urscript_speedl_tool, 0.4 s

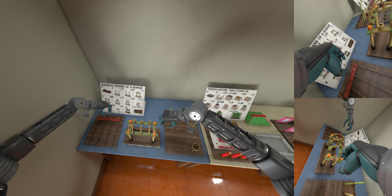R 122 565 266, -1 100 0, -91 -1 42, 36, tips 15 21 125, 23 72 126, 7 72 126, -10 40 66. L -317 654 406, 0 100 0, -75 0 -66, 36, tips 15 -21 125, 24 -72 125, 6 -72 125, -10 -40 66. Base. Camera 855, 0 76 65, 100 0 0

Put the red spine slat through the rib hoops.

speedl(in_tool([-0.026, -0.109, 0.020, 0.02, -0.01, 0.30]), a=5) # right
rq_move(159) # right
set_thumb([0.000, 0.000, 0.000]) # right
set_index([0.000, 0.000, 0.000]) # right
set_middle([0.000, 0.000, 0.000]) # right
set_ring([0.000, 0.000, 0.000]) # right
speedl(in_tool([-0.081, 0.010, 0.113, 0.00, 0.02, -1.02]), a=5) # left
rq_move(159) # left
set_thumb([0.000, 0.000, 0.000]) # left
set_index([0.000, 0.000, 0.000]) # left
set_middle([0.000, 0.000, 0.000]) # left
set_ring([0.000, 0.000, 0.000]) # left
set_base([0.000, 0.000, 0.000])
